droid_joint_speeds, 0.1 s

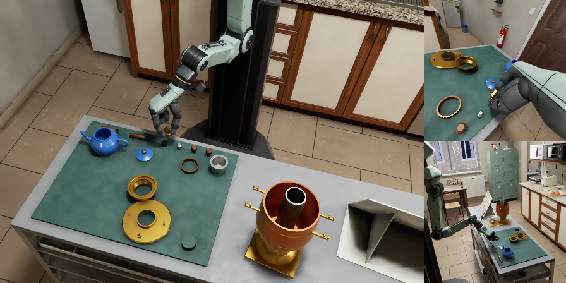R joints 11 -14 129 -12 -76 48, 490 -90 86, 28 21 -94, 60 -80 0, 5, tips 19 40 148, 21 73 150, 8 54 76, -13 52 67. Torso joints 691. Base. Camera 1274 298 1093, -61 -18 -77, -33 94 4

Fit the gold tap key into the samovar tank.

[-0.54, 0.11, 0.19, -0.33, -0.41, 0.39, 1.00, 0.000, 0.000, 0.000, 0.000, 0.000, 0.000, 0.000, 0.000, 0.000, 0.000, 0.000, 0.000, 0.000, 0.000, 0.000, 0.00]
